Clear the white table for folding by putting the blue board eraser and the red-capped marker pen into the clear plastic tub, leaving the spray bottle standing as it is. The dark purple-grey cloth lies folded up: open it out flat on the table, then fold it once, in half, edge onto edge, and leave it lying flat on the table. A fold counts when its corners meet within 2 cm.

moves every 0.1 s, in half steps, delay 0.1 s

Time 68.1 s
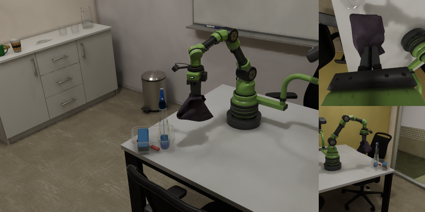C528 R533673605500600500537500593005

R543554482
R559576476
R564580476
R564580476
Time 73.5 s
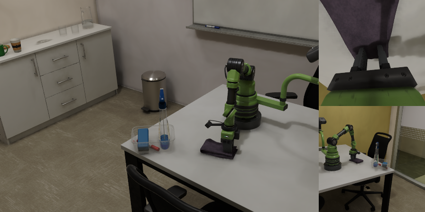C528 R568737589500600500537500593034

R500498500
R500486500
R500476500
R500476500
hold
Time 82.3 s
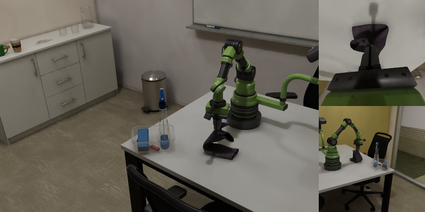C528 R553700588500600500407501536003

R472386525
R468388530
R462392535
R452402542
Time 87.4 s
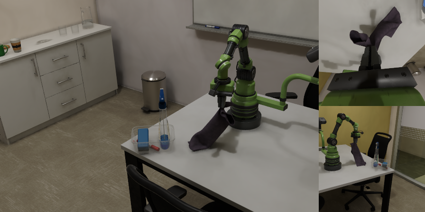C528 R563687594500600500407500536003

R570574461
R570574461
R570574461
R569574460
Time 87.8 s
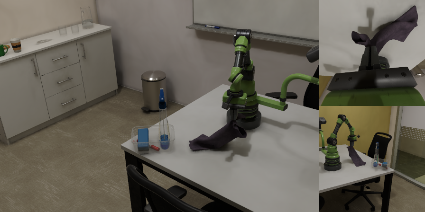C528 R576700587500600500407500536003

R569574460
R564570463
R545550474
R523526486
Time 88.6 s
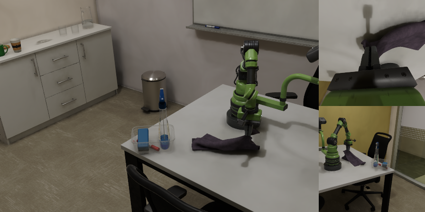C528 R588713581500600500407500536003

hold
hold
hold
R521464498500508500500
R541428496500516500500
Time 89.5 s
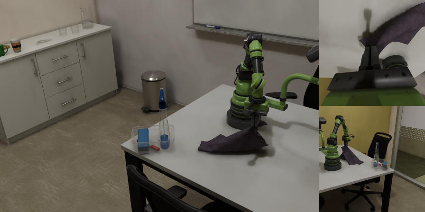C528 R597696580499600500412500548003

R554384495501532498500
R552380495500536500500
R549376496500538500500
R547374496500538500500
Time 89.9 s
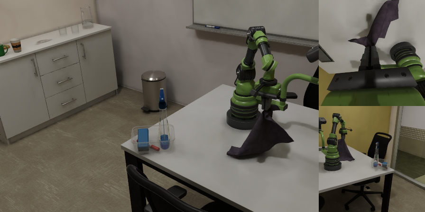C528 R606676579500600500423500564003

R547372497501540498500
R542380498501538498500
R532416499501528498500
R517458499
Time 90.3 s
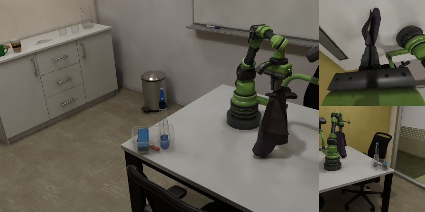C528 R614655579500600500439500579003

hold
hold
hold
hold
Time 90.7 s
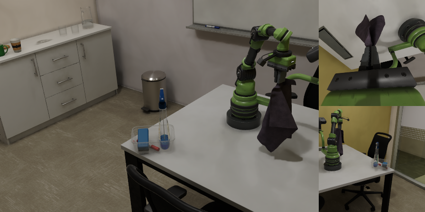C528 R615652579501600500442500581003

hold
hold
hold
hold
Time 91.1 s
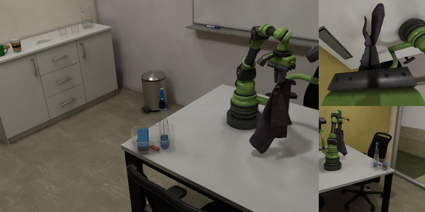C528 R615652579501600500442500581003

hold
hold
hold
hold
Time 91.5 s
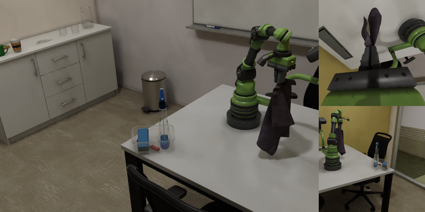C528 R615652579501600500442500581003

hold
hold
hold
hold
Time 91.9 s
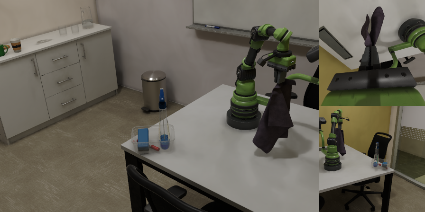C528 R615652579501600500442500581003

hold
hold
hold
hold
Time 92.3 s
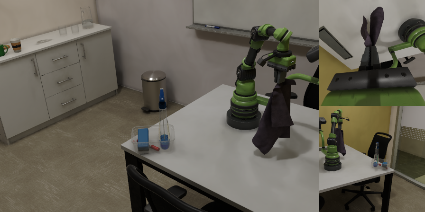C528 R615652579501600500442500581003

hold
hold
hold
hold
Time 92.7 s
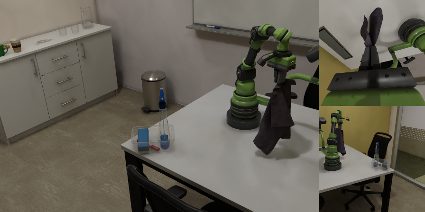C528 R615652579501600500442500581003

hold
hold
hold
hold
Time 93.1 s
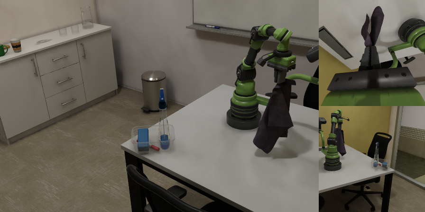C528 R615652579501600500442500581003

hold
hold
hold
hold
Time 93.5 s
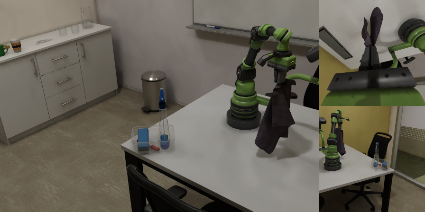C528 R615652579501600500442500581003

hold
hold
hold
hold
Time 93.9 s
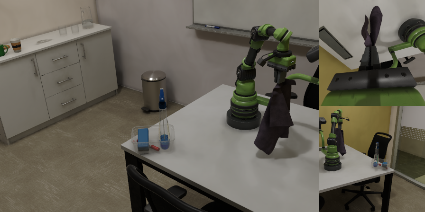C528 R615652579501600500442500581003

hold
hold
hold
hold
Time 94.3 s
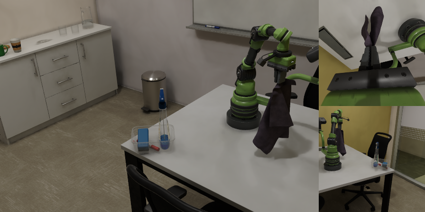C528 R615652579501600500442500581003

hold
hold
hold
hold
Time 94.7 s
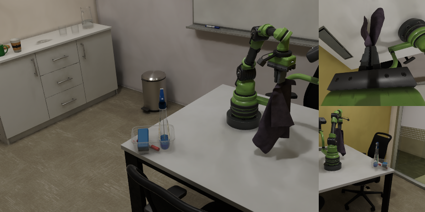C528 R615652579501600500442500581003

hold
hold
hold
hold
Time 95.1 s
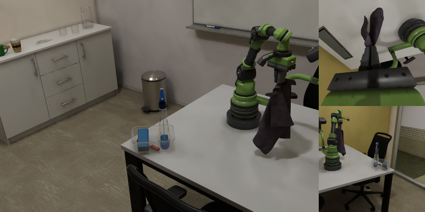C528 R615652579501600500442500581003

hold
R475522513499500502500
R452544527
R433562540
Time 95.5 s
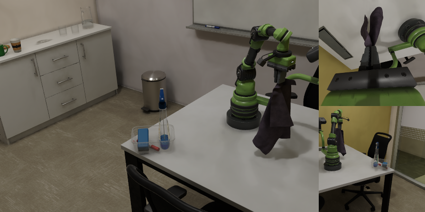C528 R613654580500600500442500581003

R432566544
R432568544
R433568542
R433570540502498501500
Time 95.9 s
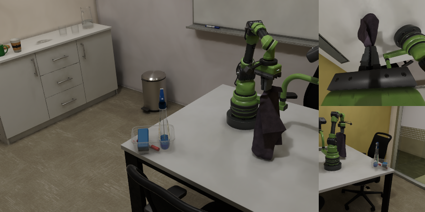C528 R601665587500600500442500581003

R433572540502496501500
R436574539500492500500
R438576540500490500500
R438576538500488500500
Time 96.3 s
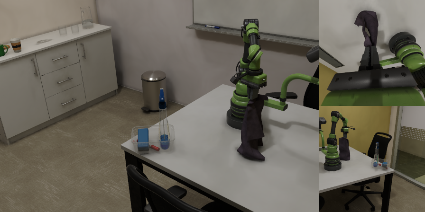C528 R590678594501600500439501579003

R439578536499488502500
R441578536499488502500
R441578536501488502500
R441578536502488501500
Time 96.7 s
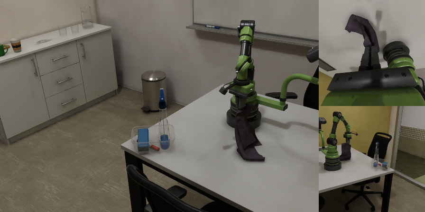C528 R579692600500600499434501575003

R439578536502486501500
R439580536500486500500
R443574535499488502500
R461552526499492502500
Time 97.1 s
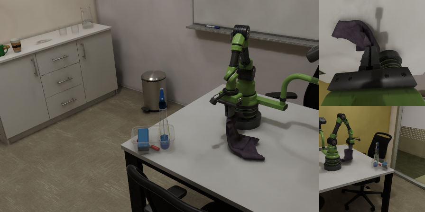C528 R569705606501600500428501570003

R479526513
hold
hold
hold
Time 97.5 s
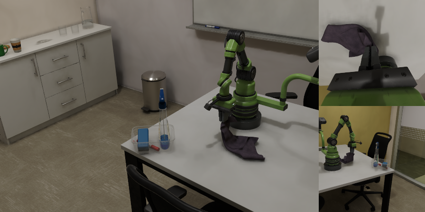C528 R565710609500600500427500568003

hold
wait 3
R475520507500492500500
R450540514500484500500
R432554519500478500500
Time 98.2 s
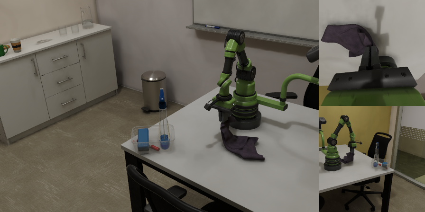C528 R561713609500600500424500565003

R427558520500478500500
R427558520499478502500
R427560520499478502500
R433562520501478502500
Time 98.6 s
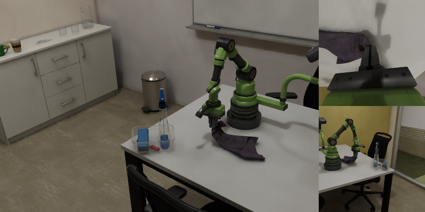C528 R551722612501600500417501556003

R441562516501478502500
R448564513501480502500
R455562511500482500500
R470544508500488500500
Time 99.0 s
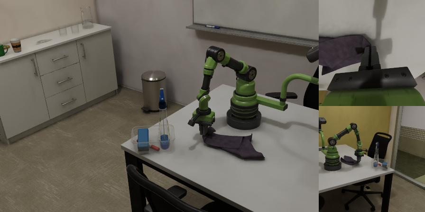C528 R540733615500600500411500545003

R484522504500494500540
R496506501499498502540
R500500500499500502540
R500500500500500500531
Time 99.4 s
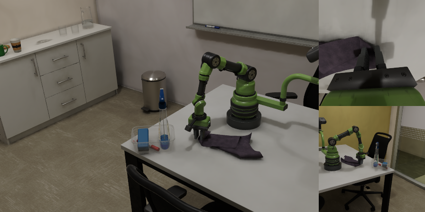C528 R538737615500600500409500541040

hold
hold
hold
hold
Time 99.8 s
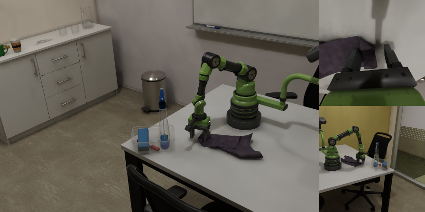C528 R537737615500600500409500541060

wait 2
R502494501
R502460501
R507424496500500500494
R530412484500502500500
R559426470500504500494
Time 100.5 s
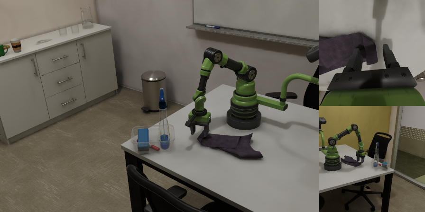C528 R539727615500600500409500542054

R586454457500508500500
R601476449500508500494
R609490445500508500500
R611494446501508498494
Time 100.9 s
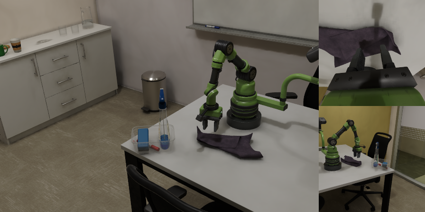C528 R555721607499600500411499546042

R611496446499510498500
R604496448499510498494
R574498462
R539498481498502499494
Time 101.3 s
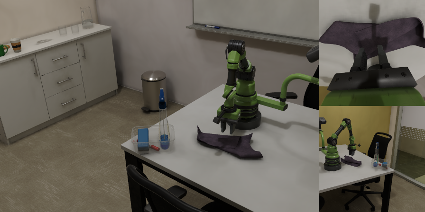C528 R573720598500600500414500550024

hold
hold
hold
R502542499501494498500
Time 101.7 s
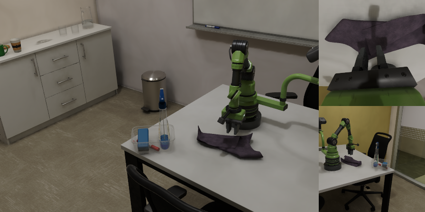C528 R574720598500600500414500550024

R505580497500488500497
R507598498500486500500
R505586497500488500500
R502564499
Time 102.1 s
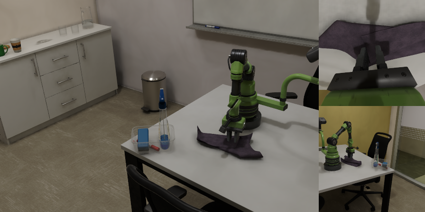C528 R575734597500600500410500544021

R501548498
R502528501
hold
hold
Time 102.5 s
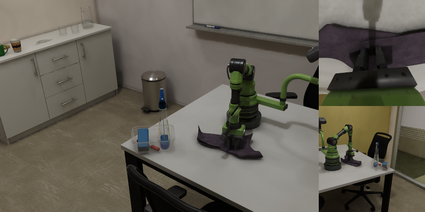C528 R575740597500600500410500543021

hold
hold
R499504502500500500494
hold
hold
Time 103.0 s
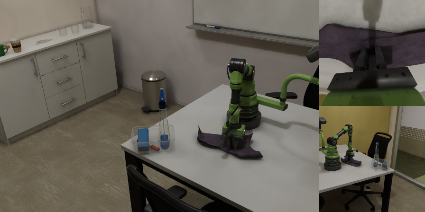C528 R575740597500600500410500543015

R500504500500500500495
hold
R500504500502500501497
hold
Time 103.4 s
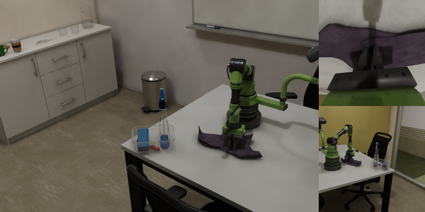C528 R575740597500600500410500543007

R499504502500500500497
R499504502500500500500
hold
hold
hold
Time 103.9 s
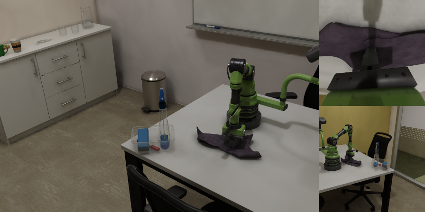C528 R575740597500600500410500543000

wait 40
R499490502
R499478502500500500526
R491478503
R484486504
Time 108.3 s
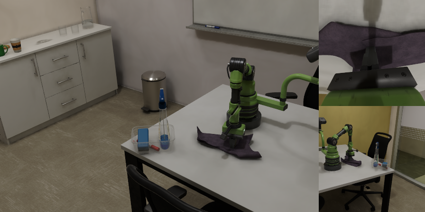C528 R574738597500600499410500543026

R486498504
R491506502
R498516501
R500524500
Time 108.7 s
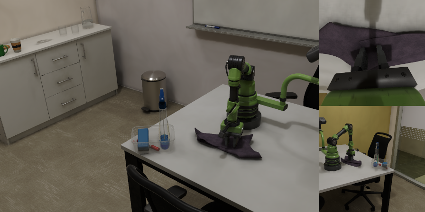C528 R572738598500600500410500543026

R500520500
R500512500
hold
hold
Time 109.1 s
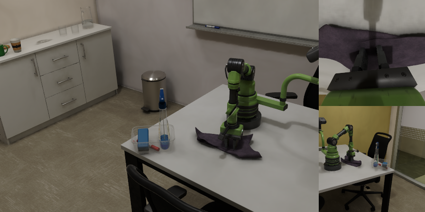C528 R572740598500600500410500543026

hold
hold
R500506500502500501494
hold
hold
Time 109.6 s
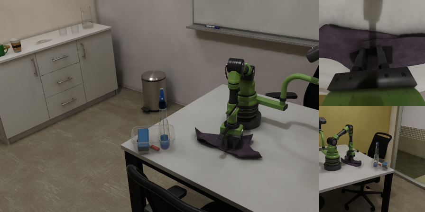C528 R572740598500600500409500543021

R500506500500502500494
hold
R499506502500500500495
hold
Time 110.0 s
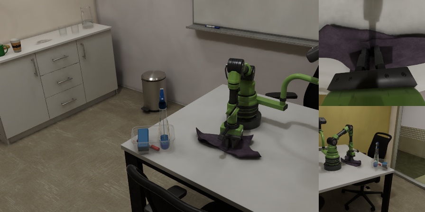C528 R572740598500600500410500543011

R499506502500500500497
hold
R502506501500500500497
hold
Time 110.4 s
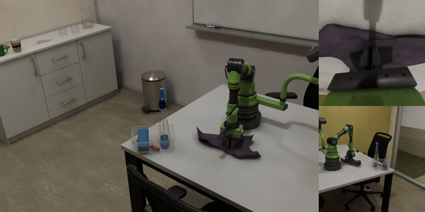C528 R572740598500600500410500543005

hold
hold
hold
hold
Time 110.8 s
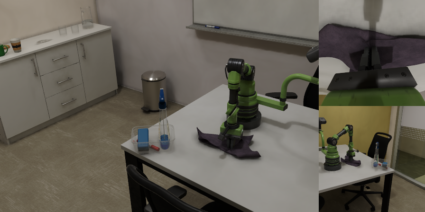C528 R572740598500600500410500543005

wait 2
R499494502
R496480499500504500500
R482458490500516500500
R467436477500532500500
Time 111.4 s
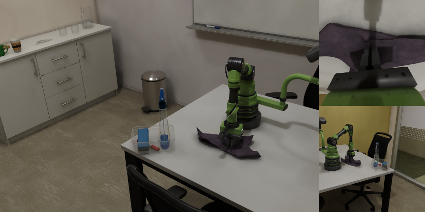C528 R571736597500600500412500547005

R455424470500542500500
R453424469500546500500
R467446479500532500504
R483472488500518500500
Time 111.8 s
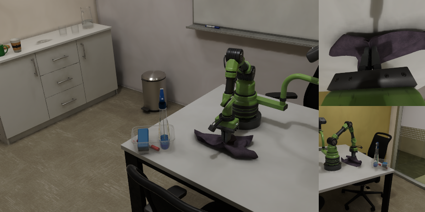C528 R564725592500600500424500565004

R495492496
hold
hold
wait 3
R519516512500488500500
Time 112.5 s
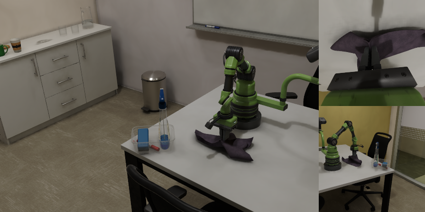C528 R564724592500600500426500567004

R539534522500474500500
R551550530500466500500
R550554530500464500500
R539558522500468500500
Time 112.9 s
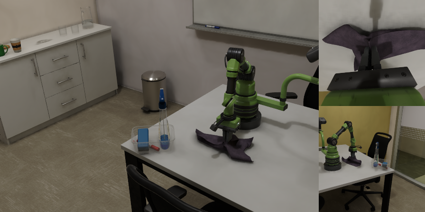C528 R570730595500600500417500556004

R530558518500474500536
R518542510500484500500
R509522505
hold
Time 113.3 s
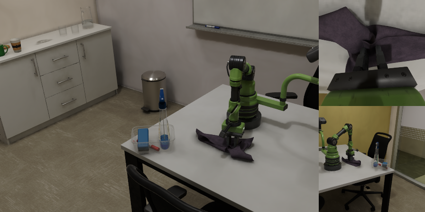C528 R575739598500600500410500543040

R500496500500500500494
R500472500
R500444500500500500494
R500422500
